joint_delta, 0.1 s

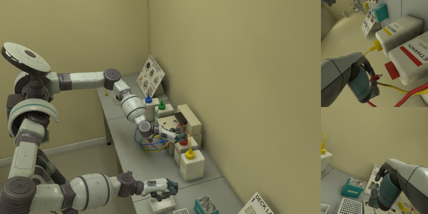R joints 70 101 -82 116 -4 -29 101, 590 -644 243, 52 -14 -84, 82 -21 54, 16, tips 24 33 133, 26 84 135, 8 54 93. L joints 95 8 -111 84 -19 -54 32, 849 -223 250, 98 18 -7, -18 98 -6, 2, tips 24 -41 133, 27 -72 136, 8 -54 88. Torso joints 550. Base. Camera 250 -1488 1394, 27 78 -56, 95 -33 0

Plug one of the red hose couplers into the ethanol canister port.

R500500500501500500500499t500500500i499500500m500499500 L490495497490499505495498t501495498i501505498m500500500
